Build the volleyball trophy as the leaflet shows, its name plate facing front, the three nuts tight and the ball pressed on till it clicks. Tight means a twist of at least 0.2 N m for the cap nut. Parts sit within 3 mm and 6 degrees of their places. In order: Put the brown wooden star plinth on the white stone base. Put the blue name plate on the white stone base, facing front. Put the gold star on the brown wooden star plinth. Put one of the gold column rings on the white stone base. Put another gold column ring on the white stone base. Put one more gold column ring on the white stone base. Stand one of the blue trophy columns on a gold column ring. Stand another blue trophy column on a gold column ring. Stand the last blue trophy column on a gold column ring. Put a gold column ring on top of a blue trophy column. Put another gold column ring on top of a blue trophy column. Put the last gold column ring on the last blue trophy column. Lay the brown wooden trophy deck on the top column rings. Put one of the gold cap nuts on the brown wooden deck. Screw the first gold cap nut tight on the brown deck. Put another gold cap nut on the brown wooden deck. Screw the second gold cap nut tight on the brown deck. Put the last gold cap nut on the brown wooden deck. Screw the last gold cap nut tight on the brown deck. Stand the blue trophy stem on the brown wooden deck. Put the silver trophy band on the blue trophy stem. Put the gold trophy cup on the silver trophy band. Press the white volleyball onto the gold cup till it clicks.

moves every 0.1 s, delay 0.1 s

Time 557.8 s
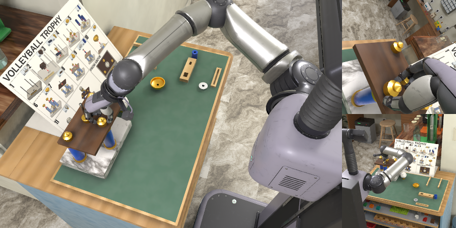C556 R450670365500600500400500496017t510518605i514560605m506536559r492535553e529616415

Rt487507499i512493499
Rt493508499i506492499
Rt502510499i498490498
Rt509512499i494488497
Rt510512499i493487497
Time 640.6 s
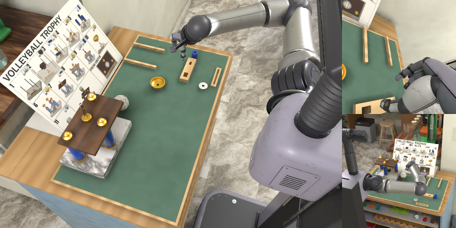C556 R509682448499600500456499590025t513513604i513565605m505536562r492534555e597638434

R527515541
R526516539501497500500
R523519533
R519521527
R513522519
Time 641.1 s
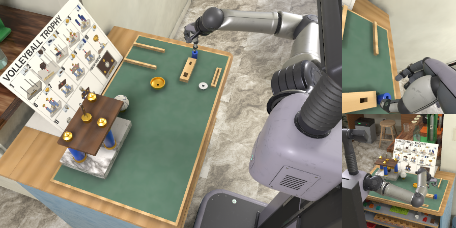C556 R519688464499600500453499588025t513513604i513565605m505536562r492534555e605646430

R509520514
R506516509
R504511505
R502506502
hold
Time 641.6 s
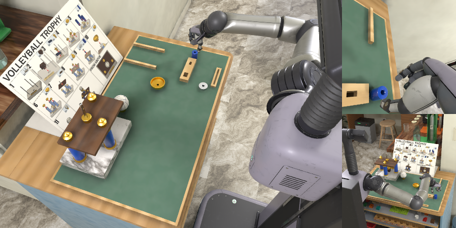C556 R524697470499600501453499588025t513513604i513565605m505536562r492534555e608648428

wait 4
R499499499
hold
R499499499
R499499499
hold
hold
Ri500502500
Rt500495501i501508501m500501509
Rt500486501i503516501m499510527
Rt500480500i504517500m499535540
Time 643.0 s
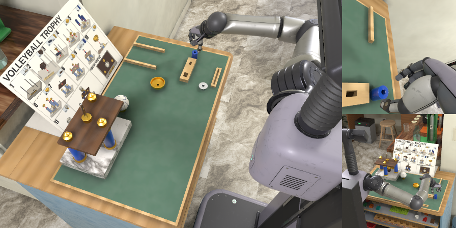C556 R524697470499600501453499588031t512510605i514570606m505536568r492534555e608648428

Rt500482498i505515498m500546533
Ri504509498m501542515
Rm501524502
Rm501511499
hold
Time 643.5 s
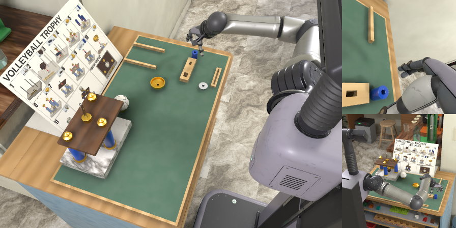C556 R524697470499600501453499588081t512490603i519589604m505587605r492534555e608648428

R500500499t500508501i500489501m500490500
R500503499t500511501i500485501m500488500
R500506499t500515501i500487501m500488500
R501509499t500512500i500489500m500488500
R501511499t500512500i500489500m500488500
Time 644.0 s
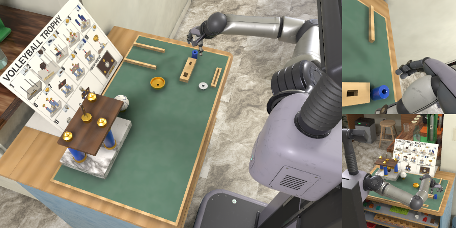C556 R524698470499600501453499588064t513500605i519575605m505578605r492534555e608648428

R500513499t500503500i501500500m500499500
R500513499t501511499i500497499m500496499r500500499
R500513499t500504500i500497500m500496500r499500500
R500511500m500495500r499500500
R499508500t500504500i500497500m500498500r500500501
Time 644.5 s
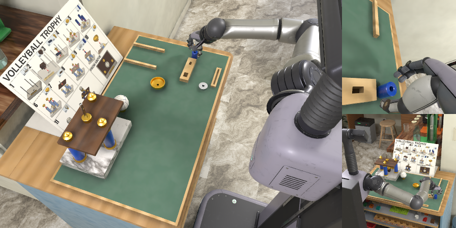C556 R524704470499600501453499588041t513514604i520567605m505568605r492534555e607648429

R499504499t501514498i500493499m500494499r500500498
Rt500499500i501500500m500499500r501500500
Rt500496500i500501500
Rr500500501
hold
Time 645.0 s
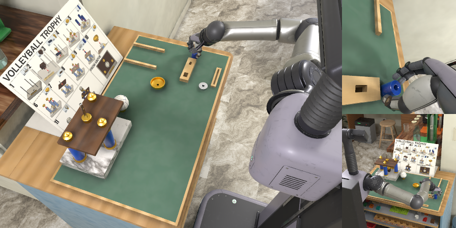C556 R524706470499600501453499588035t513516604i520564605m505564605r492534555e607647429

Ri500501500
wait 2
Rt500505500i500495500m500495500
R500500499
Ri500495500m500495500
Rt500504500i500495500m500495500
Ri500495500m500495500
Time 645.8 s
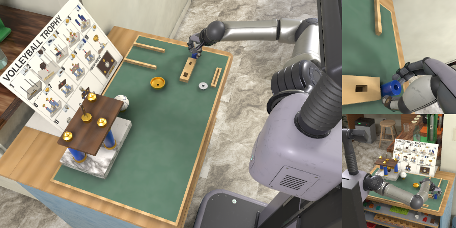C556 R524706470499600501453499588028t513519604i520559605m505559605r491534555e607647429

Rt500503500i500495500m500495500
Rt500503500i500495500m500495500
Rt500504500i500495500m500495500
Rt500499500i500499500m500495500
Rt500501500i500499500m500499500
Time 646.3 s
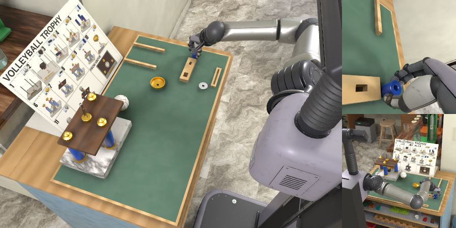C556 R524706470499600501453499588018t513522605i520553606m505552606r491534555e607647429

Rt500507499i499497499m500498499r500500499
Rt501513497i499494498m500497498r500500497
Rt501511497
Rt501511497i499493498m500495498
Rr500500498
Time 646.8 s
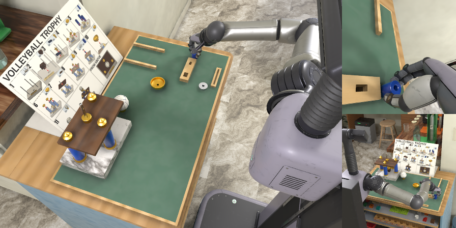C556 R524706470499600501453499588016t513523604i520553605m505552605r491534553e607647429

Rt501511497r500500498
Rr500500498
Rt501512497m499495498r500500498
Rm499494498r500501498
Rr500501498
Ri499492498r500501498
Rt501513497
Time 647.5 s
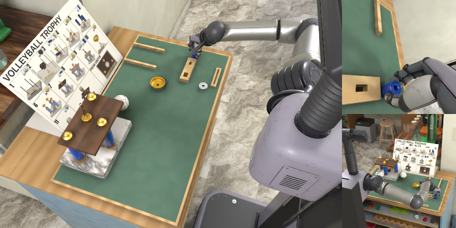C556 R524706470499600501453499588016t513523604i520553605m505551605r491535548e607647429

Rr500501499
Rt501514496r500501499
hold
hold
R500497499t502514496i499492497m500494497
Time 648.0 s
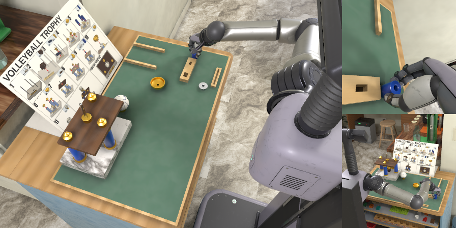C556 R524706470499600501453499588016t512523604i520552606m505551605r491536547e607647429

R500493500t502515496i499491497
R499487500
R499480499
R499474498500499500500
R498468497
